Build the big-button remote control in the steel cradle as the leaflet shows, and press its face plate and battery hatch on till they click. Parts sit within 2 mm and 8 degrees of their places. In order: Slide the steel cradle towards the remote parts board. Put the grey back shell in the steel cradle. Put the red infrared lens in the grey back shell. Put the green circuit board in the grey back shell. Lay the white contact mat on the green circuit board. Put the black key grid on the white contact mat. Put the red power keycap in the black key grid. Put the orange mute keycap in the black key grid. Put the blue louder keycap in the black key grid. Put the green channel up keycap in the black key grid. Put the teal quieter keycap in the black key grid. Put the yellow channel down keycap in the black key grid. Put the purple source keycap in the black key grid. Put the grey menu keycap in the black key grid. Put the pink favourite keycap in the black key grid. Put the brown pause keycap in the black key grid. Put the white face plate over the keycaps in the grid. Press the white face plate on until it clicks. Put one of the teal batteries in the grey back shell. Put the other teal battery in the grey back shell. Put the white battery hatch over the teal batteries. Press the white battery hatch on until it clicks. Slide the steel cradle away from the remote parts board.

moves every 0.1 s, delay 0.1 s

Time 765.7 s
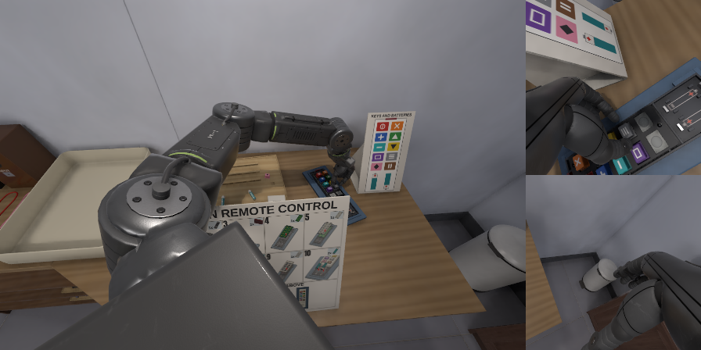C550 R615554268500600500580500560080t513490603i518589604m503589605r489590602l476588586e605521178 L564638361476593474412467465014t513479604i513442605m505464559r491466552l482466547e483571350 E553549

L496481500501501500500m500500502
L479478504503505498500r500500502l500500501
L459482508505511495500r500500502l500500501
L440490512506516492500l500500501
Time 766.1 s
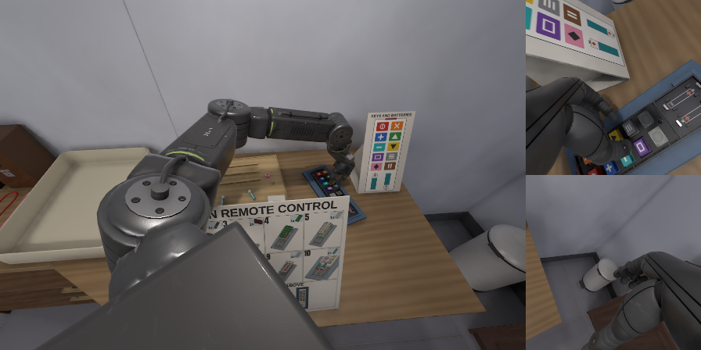C550 R615554268500600500580500560080t513490603i518589604m503589605r489590602l476588586e605521178 L561634362476594476411469466015t513480604i513441605m505464562r491466554l482466548e480570350 E553549

L430496515507519491500m500499501l500500501
L425501516507520490500r500500501
L423503516507521489500
L422503516507521489500l501500501
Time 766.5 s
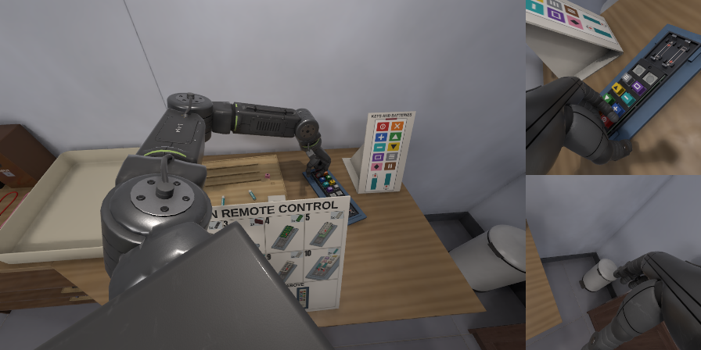C550 R615554268500600500580500560080t513490603i518589604m503589605r489590602l476588586e605521178 L541633367482598487404480482015t513480604i513441605m505463562r491466555l482466549e460566351 E553549

L422503516506521489500
L424503517506520489500
L428504516505519489500l500501501
L442507514504515490500
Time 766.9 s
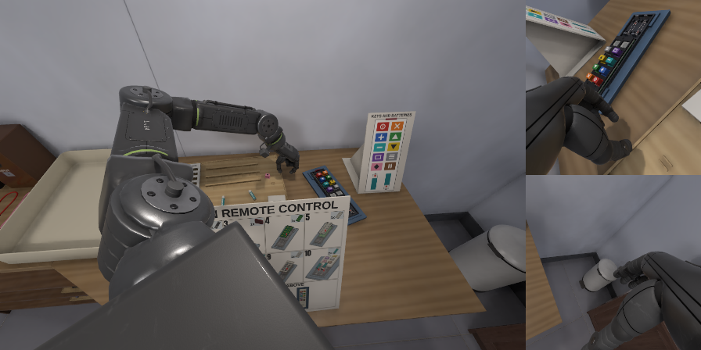C550 R615554268500600500580500560080t513490603i518589604m503589605r489590602l476588586e606521178 L518634372492600497400492504015t513480604i513441605m505463562r491466556l482466550e440560346 E553549

L458509510502511493500
L476508506501506496500
hold
hold
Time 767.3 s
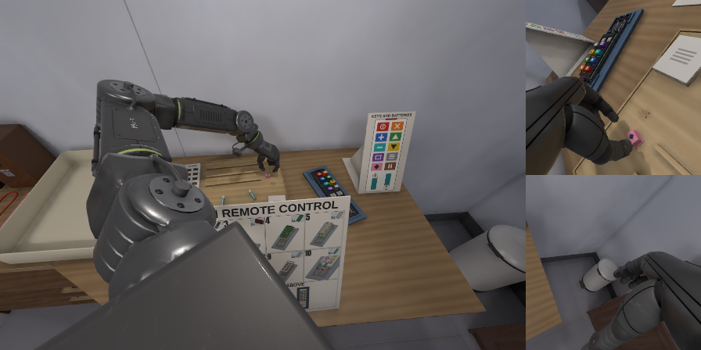C550 R615554268500600500580500560080t513490603i518589604m503589605r489590602l476588586e606521178 L506637376500600500401500515015t513480604i513441605m505463562r491466556l482467550e433556342 E553549

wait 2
L499499499
L499500499
L500506499501498500500
L500512498501496500500
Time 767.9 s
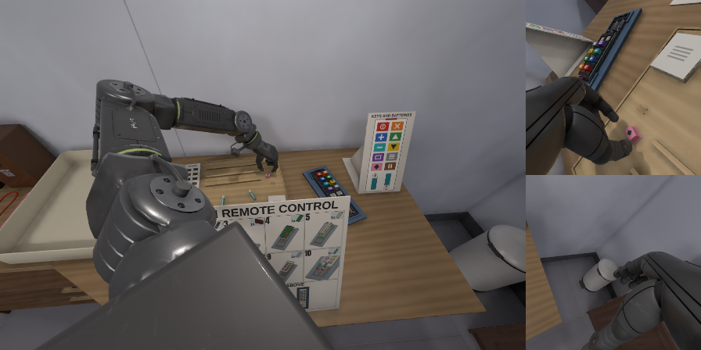C550 R615554268500600500580500560080t513490603i518589604m503589605r489590602l476588586e606521178 L505637376500600500401500515015t513480604i513441605m505463562r491466556l482467550e433556342 E553549

L500516498
L500515498
L500510499
Lt500498500i500503500
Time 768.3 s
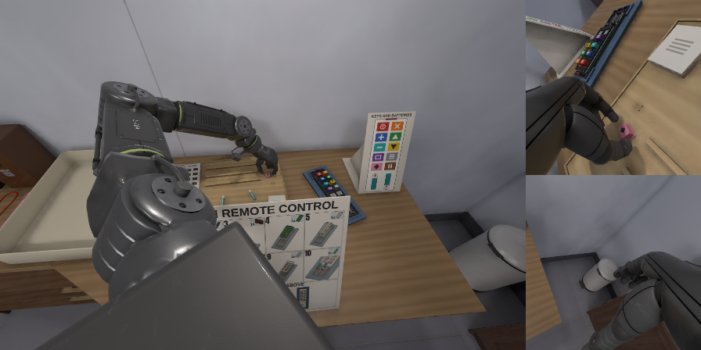C550 R615554268500600500580500560080t513490603i518589604m503589605r489590602l476588586e606521178 L505641376500600500401500512015t513480604i513441605m505463562r491466556l482467550e433557342 E553549

Lt500496500i500505500
hold
L500500498t500496500i500505500
Lt500497500i501505500
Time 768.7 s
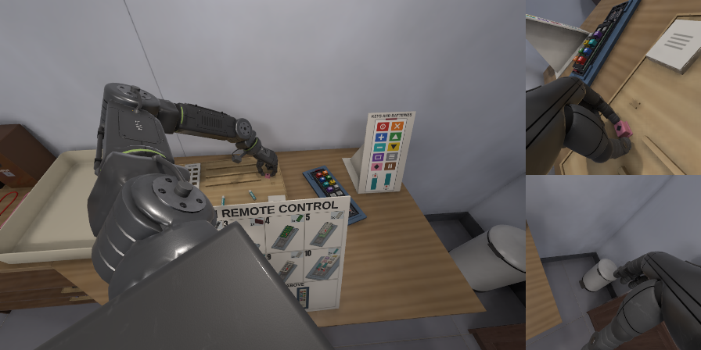C550 R615554268500600500580500560080t513490603i518589604m503589605r489590602l476588586e606521178 L505643376500600501401500512010t513477604i513446605m505463563r491466556l482467550e434558343 E553549

Lt500497500i501505500
Lt500497500i501505500
Li500504499
Lt501493498i501508497m500500498r500500498l500500498
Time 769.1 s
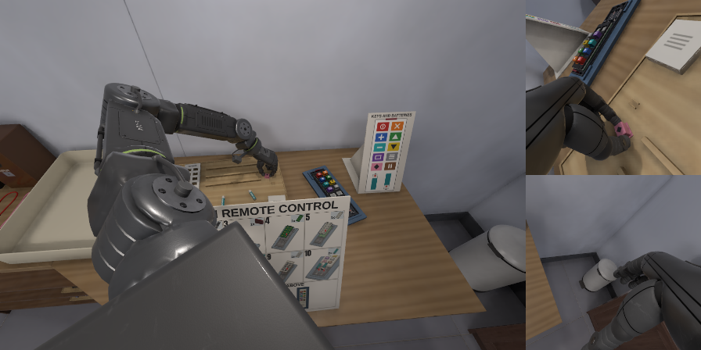C550 R615554268500600500580500560080t513490603i518589604m503589605r489590602l476588586e606521178 L505643376500600501401500512006t513475605i513449606m505463563r491466556l482467550e434558343 E553549

Lt501488496i502511495m500500497l501500498
Lr500500497
L500494499t501487496i502511496m500500497l501499498
L500484499m500500497r500500498
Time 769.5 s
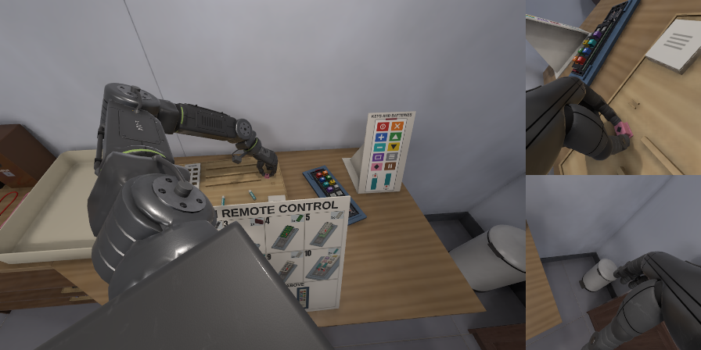C550 R615554268500600500580500560080t513490603i518589604m503589605r489590602l476588586e606521178 L505643376500600500401500512005t513474604i514450605m505463560r491466553l482467548e434558343 E553549

L508475496499498501500r500500498l500500498
L523471490498494502500
L540474482496489504500i501512496m500500497r500500498l500500498
L556482476495485506500
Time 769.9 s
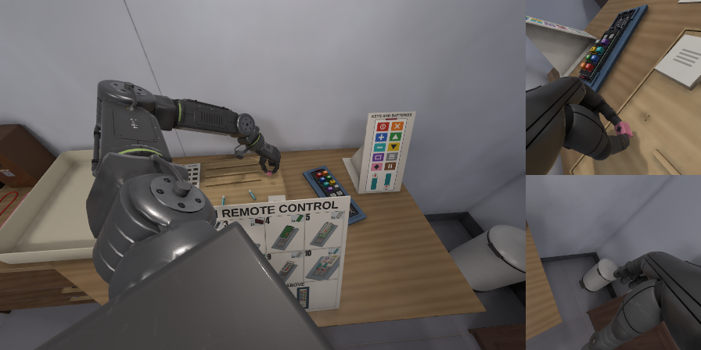C550 R615554268500600500580500560080t513490603i518589604m503589605r489590602l476588586e606521179 L510635373498600498400498507005t512474604i514450605m505463557r492466551l482467546e434556343 E553549

L566489473494482507500t502488497r500500498l500499498e532515515
L571494471494481507500m500500498r500499498
L572496470493480506500
L572497470493480506500
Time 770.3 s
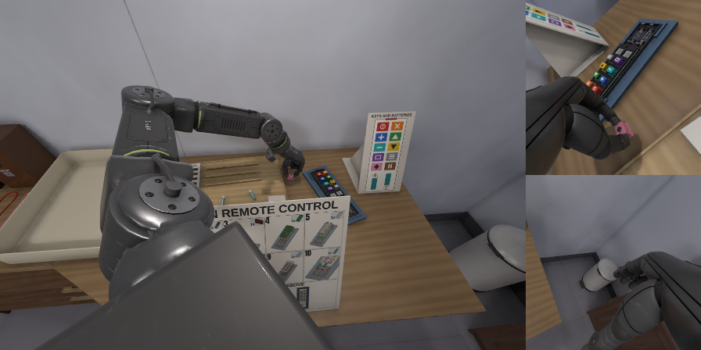C550 R615554268500600500580500560080t513490603i518589604m503589605r489590602l476588586e605521179 L528633366492599491401491492005t513474604i513450605m505463554r492466549l482466544e441560346 E553549

L571497470493480505500m500499499r500499498l500499499
L569497471493480505500
L560500474494483504500
L546504479495487503500
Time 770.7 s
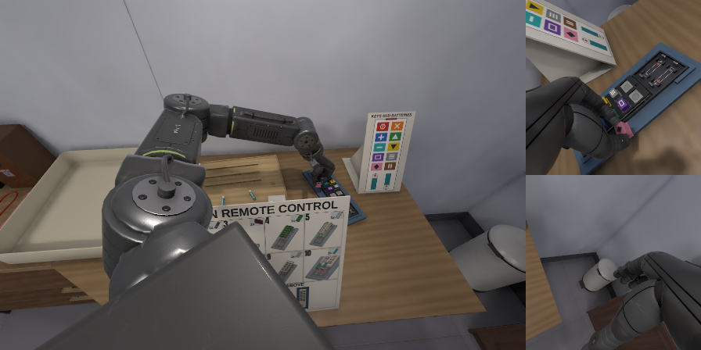C550 R615554268500600500580500560080t513490603i518589604m503589605r489590602l476588586e605521178 L549633357488598481405483472005t513474604i513450605m505462553r492465547l482465543e458567350 E553549

L530506486497491501500
L515504492498495500500
L506502496
hold
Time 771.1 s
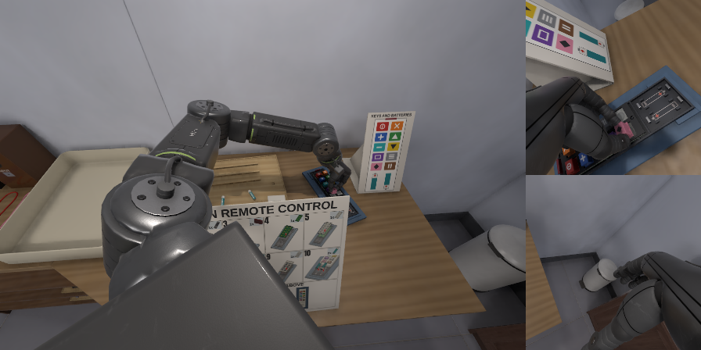C550 R615554268500600500580500560080t513490603i518589604m503589605r489590602l476588586e605521178 L559634352488596476409480464005t513474604i513450605m505462553r492465547l482465543e469570351 E553549

hold
hold
L500503500
L501506500501499501500
L501509500
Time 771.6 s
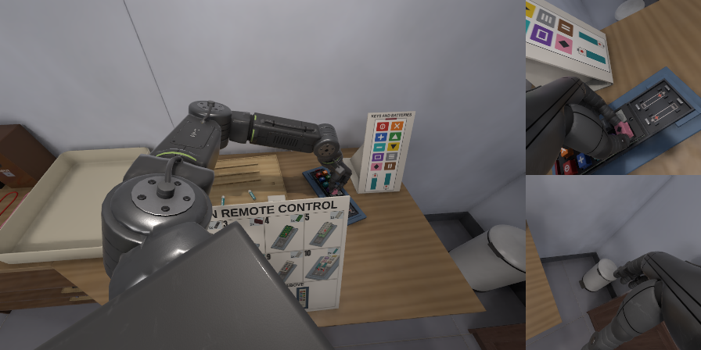C550 R615554268500600500580500560080t513490603i518589604m503589605r489590602l476588586e605521178 L559635352489596476409480464005t513474604i513450605m505462553r492465547l482465543e470571351 E553549

L501510500
L500508501
L500505502500500500500t501491497i501509497r500499500
Lt500497499i500503499r500499500
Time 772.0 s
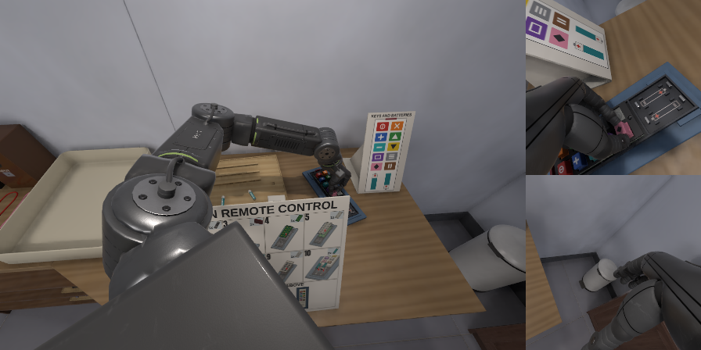C550 R615554268500600500580500560080t513490603i518589604m503589605r489590602l476588586e605521178 L560638353488596477409480463005t513474604i513450605m505462553r492464547l482465543e471572350 E553549

L500501501t500501500i500499500r500501500
Lt500503501r500501500
L500500499t500504500i500496500
Lt500504500i500494500m500500501r500500501l500501501
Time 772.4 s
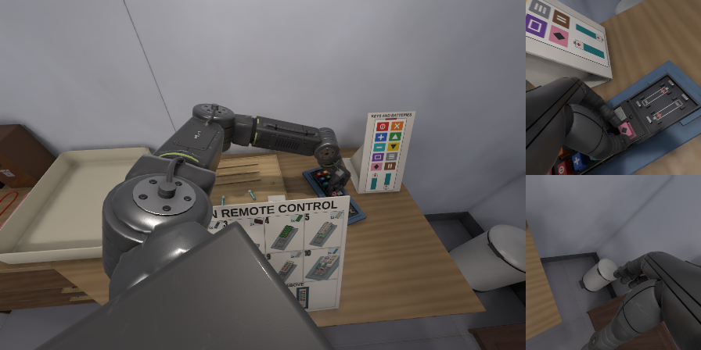C550 R615554268500600500580500560080t513490603i518589604m503589605r489590602l476588586e605521178 L560638353488596476409480463006t513474604i513450605m506462553r492465547l482465543e471572350 E553549

Lt500505500i500493500m500501504r500501504l501501503
Li499494500m500502506r500501504l500501504
Lm500501506r500501505l501501504
Lm500500505r500500504l501501503
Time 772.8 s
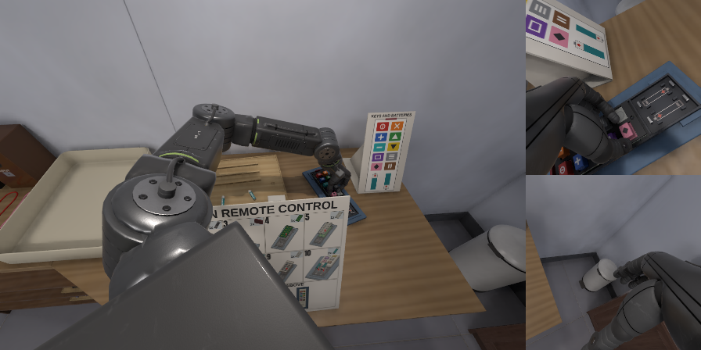C550 R615554268500600500580500560080t513490603i518589604m503589605r489590602l476588586e605521178 L560638353488596477409480463013t513479604i513443605m506464557r492466551l481466546e471572350 E553549

Lm500500504r500500504l501501503
hold
Li500500501
hold
hold
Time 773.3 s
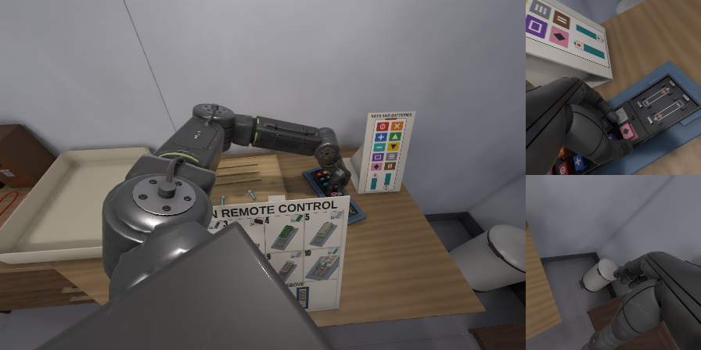C550 R615554268500600500580500560080t513490603i518589604m503589605r489590602l476588586e605521178 L560638353488597477409480463014t513480604i513442605m506464562r492466555l482467550e471572350 E553549

hold
hold
hold
hold
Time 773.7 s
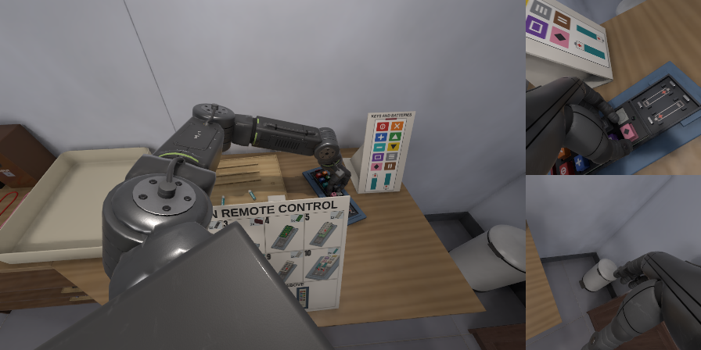C550 R615554268500600500580500560080t513490603i518589604m503589605r489590602l476588586e605521178 L560638353488597477409480463014t513480604i513442606m506464562r492466555l482467550e471572350 E553549

hold
hold
hold
hold
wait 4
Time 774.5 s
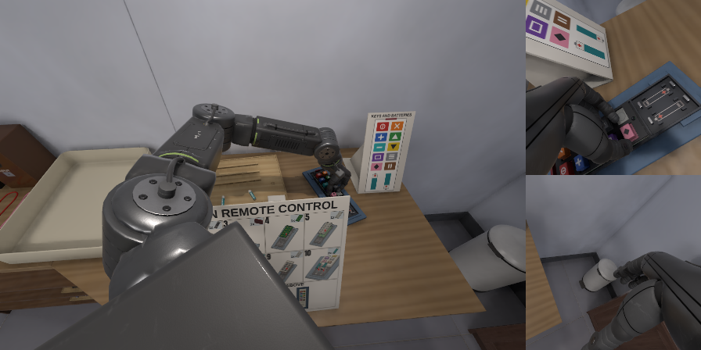C550 R615554268500600500580500560080t513490603i518589604m503589605r489590602l476588586e605521179 L560638353488597477409480463014t513480604i513442606m506464562r492466555l482467550e471572350 E553549

hold
hold
hold
L499491499i500499500
L496482500
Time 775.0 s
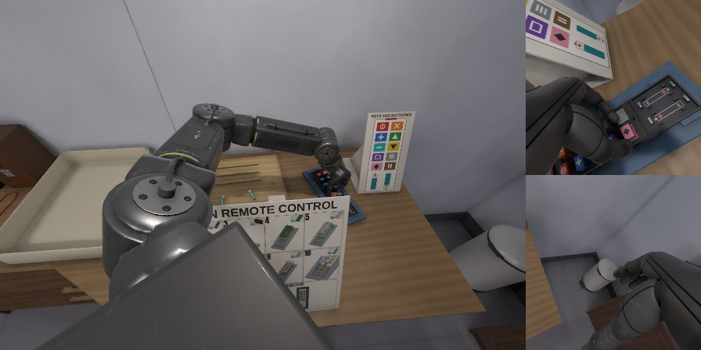C550 R615554268500600500580500560080t513490603i518589604m503589605r489590602l476588586e605521179 L560638353488597477409480463014t513480604i513442606m506464562r492466555l482467550e471572350 E553549

L481475505501502499500
L463474512503503498500
L444479517505505498500
L433484520505506497500
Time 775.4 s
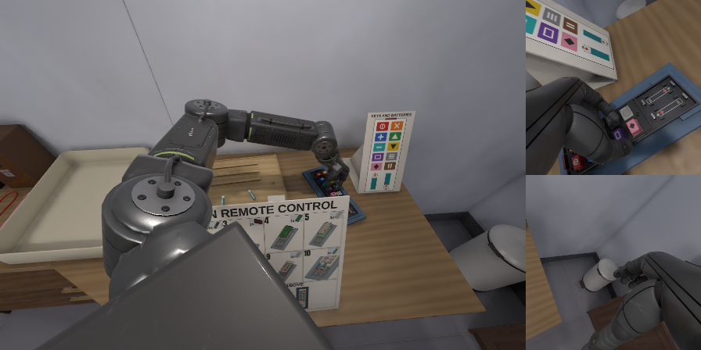C550 R615554268500600500580500560080t513490603i518589604m503589605r489590602l476588586e605521178 L556632355488597478409481464015t513480604i513442606m506464562r492466555l482467550e466569351 E553549

L428488520505506497500
L426489519505506497500
L425491517505505498500
L423491514504505498500
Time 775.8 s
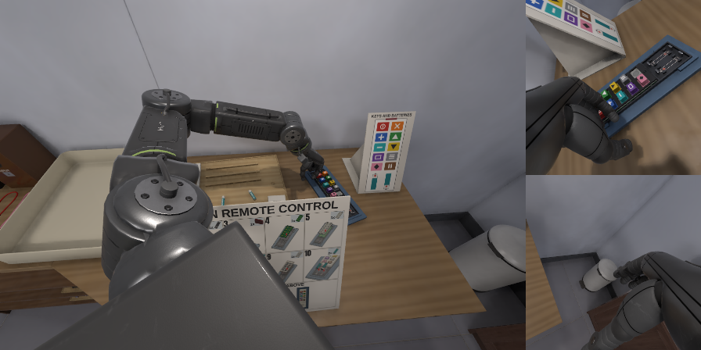C550 R615554268500600500580500560080t513490603i518589604m503589605r489590602l476588586e605521178 L536628361491598484406486469015t513480604i513442606m506464562r492466555l482467550e447562348 E553549

L423493510504505498500
L422494505503505498500
L422496499503504498500e454466466
L422497494503503498500e455468461
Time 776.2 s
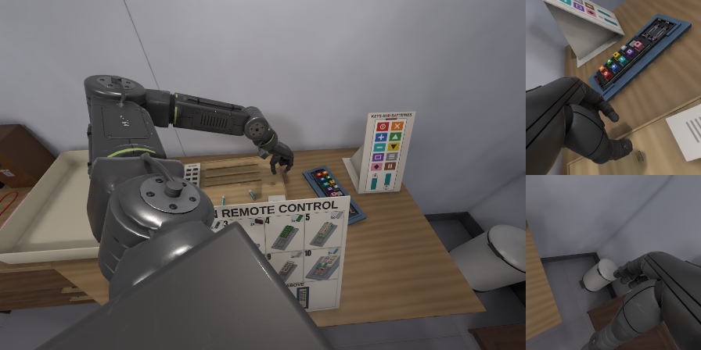C550 R615554268500600500580500560080t513490603i518589604m503589605r489590602l476588586e606521178 L512626365493599489404490473015t513480604i513442606m506464562r492466555l482467550e429552340 E553549

L423499486503503498500
L425502480502503498500
L427505474502503498500
L429506469502503498500
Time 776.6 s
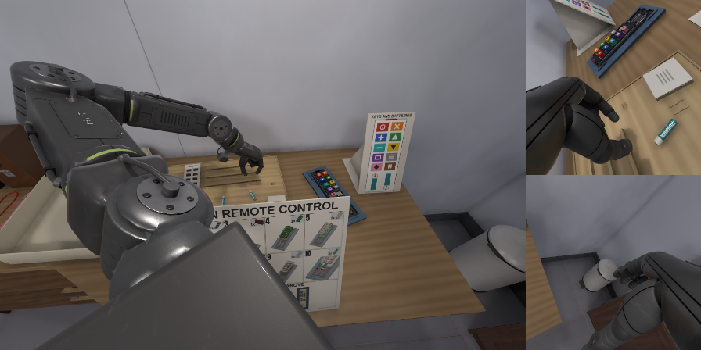C550 R615554268500600500580500560080t513490603i518589604m503589605r489590602l476588586e606521179 L486626362495600493403493477015t513480604i513442606m506464562r492466555l482467550e413541324 E553549

L431508464502503498500
L433510460502503498500
L435512457502503498500
L437513455502503498500
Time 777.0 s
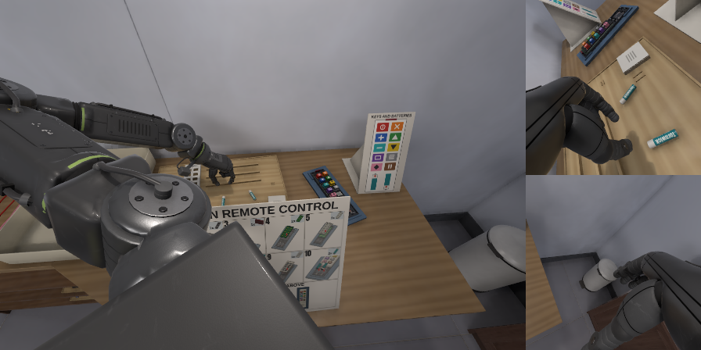C550 R615554268500600500580500560080t513490603i518589604m503589605r489590602l476588586e606522179 L467629353496600496402496479015t513480604i513442606m506464562r492466555l482467550e405539311 E553549

L440514454502503498500
L446515455502504498500e485513436
L457516463502503498500e492509455
L469516473e497504476
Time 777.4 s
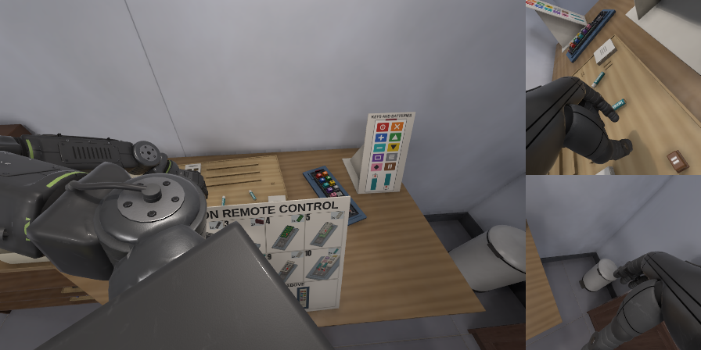C549 R615554268500600500580500560080t513490603i518589604m503589605r489590602l476588586e606522179 L449633340499600499402499482015t513480604i513442606m506464562r492466555l482467550e397542290 E553549

L482512484e499499490
L491507493500501500500e500499499
L496503497
hold
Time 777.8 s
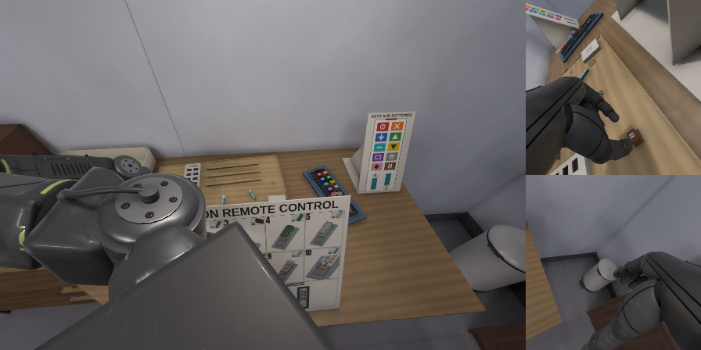C549 R615554268500600500580500560080t513490603i518589604m503589605r489590602l476588586e606521179 L441637334500600500401500484015t513480604i513442606m506464562r492466555l482467550e396543283 E553549

hold
hold
L500506499
L500513499
L500517499
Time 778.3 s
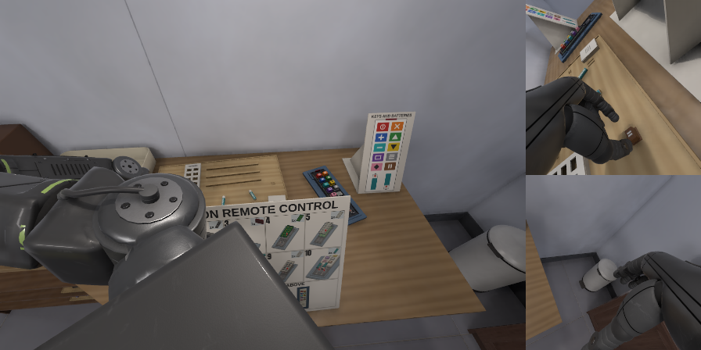C549 R615554268500600500580500560080t513490603i518589604m503589605r489590602l476588586e606521179 L441637334500600500401500485015t513480604i513442606m506464562r492466555l482467550e396543284 E553549

L499516499
hold
Lt500497500i500503500
L500502499t500495500i500506500
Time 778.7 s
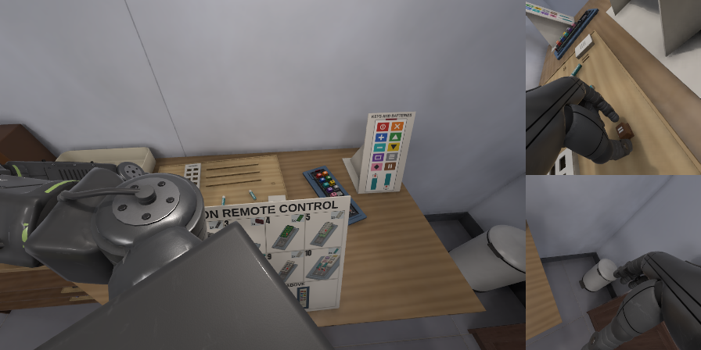C550 R615554268500600500580500560080t513490603i518589604m503589605r489590602l476588586e606521179 L440642333500600500401500485015t513480604i513442606m506464562r492466555l482467550e396547285 E553549

hold
Lt500496500i500506500
Lt499496500i500506500
Lt499496500
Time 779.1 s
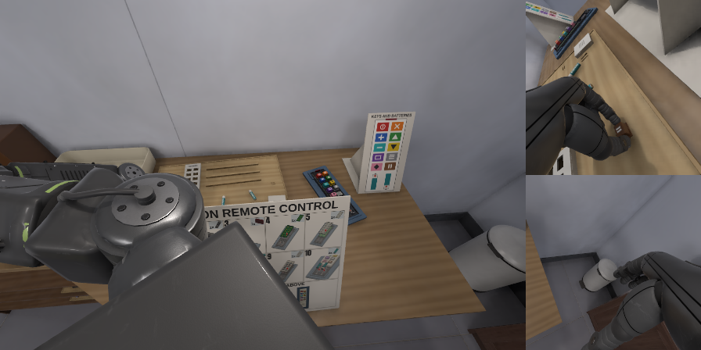C549 R615554268500600500580500560080t513490603i518589604m503589605r489590602l476588586e606521179 L440643333500600500401500485007t513475604i513447606m506464562r492466555l482467550e396547285 E553549

Lt500497499i501504498
Lt501493498i501508497m500500498r500500499l500500499
Lt502488496i502512495m500500497r500500497l500500498
L500499500l501500498
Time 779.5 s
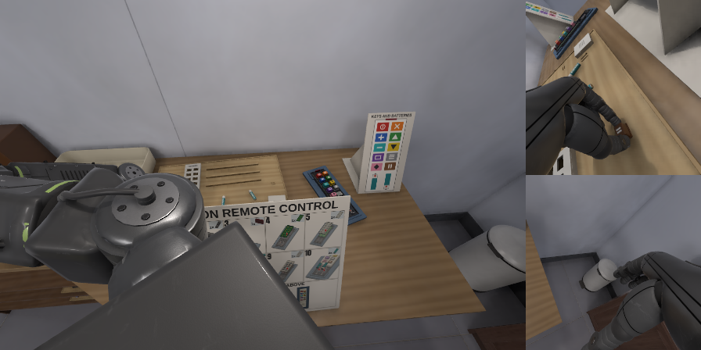C549 R615554268500600500580500560080t513490603i518589604m503589605r489590602l476588586e606521179 L440643333500600500401500485005t512475605i513450605m506464562r492466555l482467550e396547285 E553549

L500491499t501487496i502512496m500500497l501500498
L501481501m500500497r500500498l501500498
L508472512499498502500r500500498l500500498
L518468525498497504500t501488496m500500497r500500498l500500498
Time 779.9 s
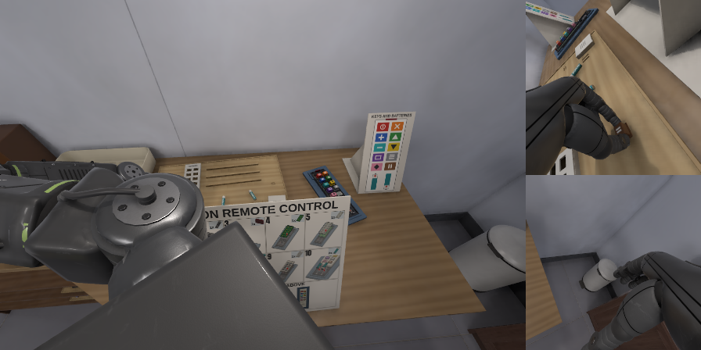C550 R615554268500600500580500560080t513490603i518589604m503589605r489590602l476588586e606521179 L441641333500600500401500485004t513474604i513450605m506463558r492466552l483467547e396545284 E553549

L529472540496495506500
L540479549495494506500m500500497r499500498l500500498e522475568
L548486553494494507500e528481575
L555489551494494506500e533486573
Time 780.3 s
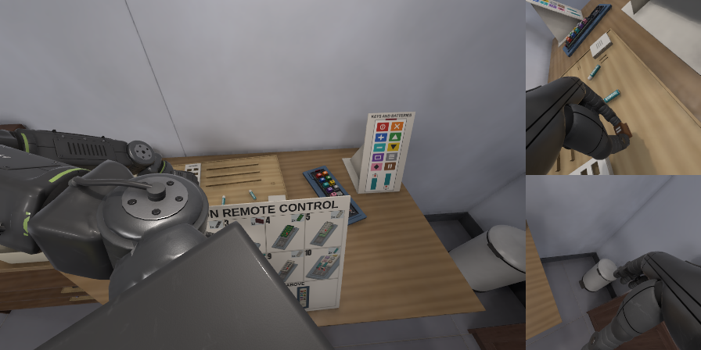C549 R615554268500600500580500560080t513490603i518589604m503589605r489590602l476588586e606521179 L447632344495600496402494481004t513473604i513450605m506463555r492466550l483467545e399537296 E553549

L561491546495494506500m500499499r500499498l500499499
L565491539496494505500
L569492531497495504500
L572493523497496503500
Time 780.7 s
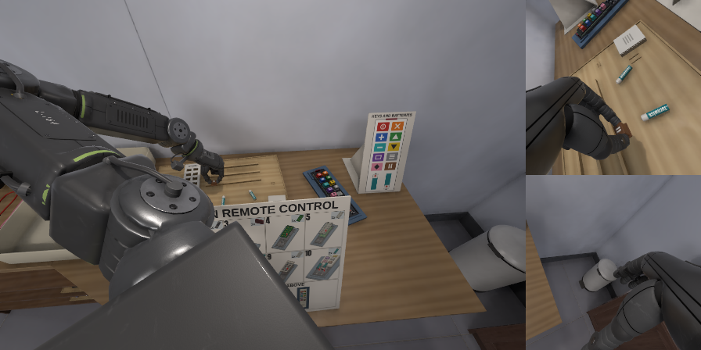C550 R615554268500600500580500560080t513490603i518589604m503589605r489590602l476588586e606521179 L467628360487599489404485475005t513473604i513450605m506463553r492466548l482466544e413534322 E553549

L574494515498497502500
L576495508498497502500
L576496502
L576498497499497501500
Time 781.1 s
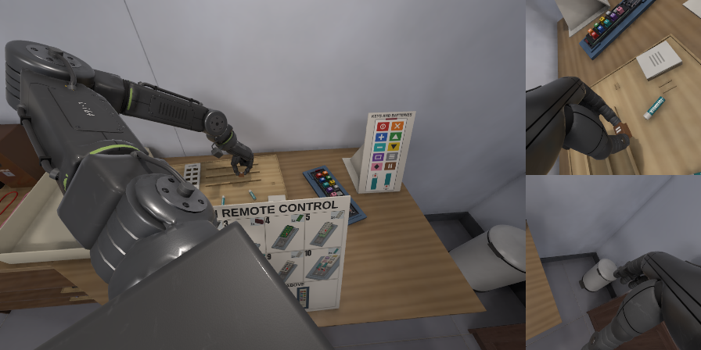C550 R615554268500600500580500560080t513490603i518589604m503589605r489590602l476588586e606521179 L489627365484598485406481473005t513473604i513450605m506462553r492466548l482466543e422541334 E553549

L576499494499497501500
L576500491499497502500
L575501489499497502500
L575503488498497502500e554548523
